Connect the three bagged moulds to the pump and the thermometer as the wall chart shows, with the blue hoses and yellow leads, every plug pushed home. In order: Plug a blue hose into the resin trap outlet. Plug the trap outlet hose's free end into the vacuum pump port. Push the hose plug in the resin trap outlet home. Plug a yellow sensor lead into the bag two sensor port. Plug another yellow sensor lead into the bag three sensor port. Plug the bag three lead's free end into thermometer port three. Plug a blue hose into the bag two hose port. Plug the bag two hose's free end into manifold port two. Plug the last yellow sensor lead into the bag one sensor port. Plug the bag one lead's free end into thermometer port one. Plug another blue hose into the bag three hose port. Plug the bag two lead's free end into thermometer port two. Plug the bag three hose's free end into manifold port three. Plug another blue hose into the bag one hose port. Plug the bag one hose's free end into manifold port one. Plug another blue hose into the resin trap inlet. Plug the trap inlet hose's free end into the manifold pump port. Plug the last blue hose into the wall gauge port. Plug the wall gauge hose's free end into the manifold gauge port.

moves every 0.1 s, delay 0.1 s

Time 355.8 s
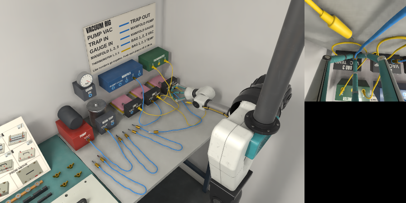C540 R536765586439548563421461453014t500485699i512507698m489506698e626712464

Rt500522491i473484487m527484487
Rt500519493i476486489m524486489
hold
Rt500519493i475485488m525485488
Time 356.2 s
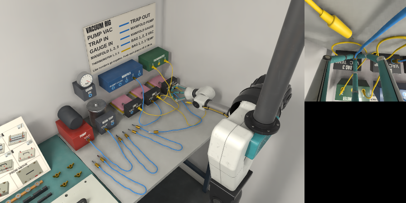C540 R536765586438547563421461453010t500488698i510506698m491505698e626712464

Rt500520492i474484487m526485487
R500498499t500522492i472483486m528484486
R499498500t500524490i469481483m531482483
R499498501t500526489i467480482m533481482
R498499502
R497499503
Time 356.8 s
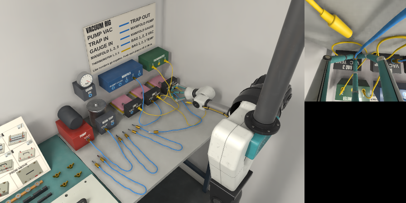C540 R536765586438547563421461453010t500488697i509507698m491505697e626712464

R496499503
R496499504
R495500504
R496500504
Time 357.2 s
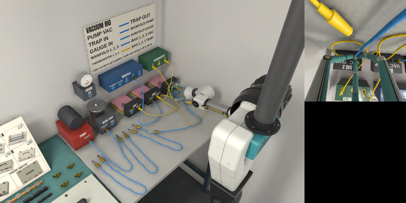C540 R535765587438547563421461453009t500488697i509507698m492506697e625712465

R496500504
R495499504
R494499505
R494500505
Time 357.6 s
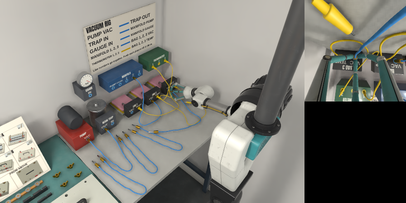C540 R535765588438547563421460453009t500488697i510506698m492506697e623712466

R494500506
R493500506
R493500506
R493500506
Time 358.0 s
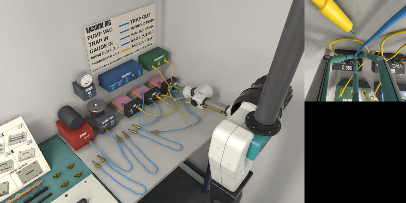C540 R534765589438547563421460453009t500488697i510506698m492506697e622711467

R493500507
R493500506
R494500505
hold
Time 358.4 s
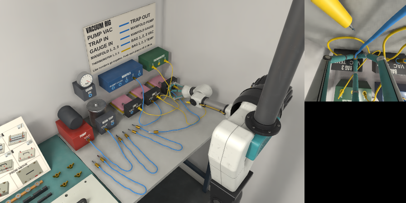C540 R533765590438547563421461453009t500488697i510506698m492506697e621711469

hold
R496500502
R498500500
R499500499
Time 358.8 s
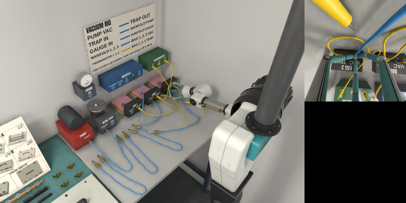C540 R532765590438548563421461453009t500488697i510506698m493505697e621711469

R501500497
R502499495
R503499494
hold
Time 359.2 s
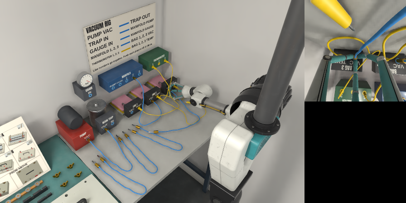C540 R533765590438547563421460453009t500488697i509507698m492506697e622711468

hold
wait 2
R501500496t500519493i477482488m525485488
R501500497t500517494i480484490m521487490
R500500498t500511496i487488493m515491494
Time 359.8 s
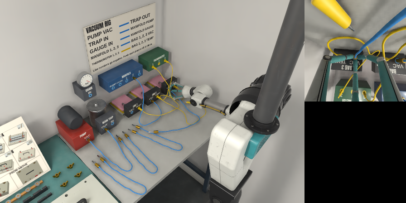C540 R533765590438547563421461452009t500488697i507508698m492505697e622711467

Rt500501500i500495499m502499500
R501499498t500494502i508501502m492504502
Rt500493502i510501502m491505502
Rt500494501i509501501m491505502
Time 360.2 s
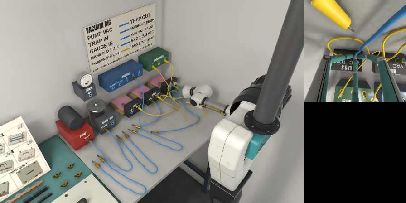C540 R533765590438548563421461453014t500485699i510509698m490506698e622711467

Rt500498500i503501500m496502501
Rm499500500
Rt500501500m501499500
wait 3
R502493495499500499500
